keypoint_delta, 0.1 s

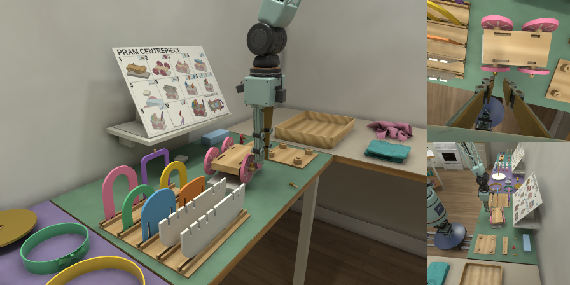R 151 339 832, 1 100 -2, 54 1 84, 28. Base. Camera 462, 0 34 94, 100 0 0

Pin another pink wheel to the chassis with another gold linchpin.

R524516520510498486522498478 B500500500
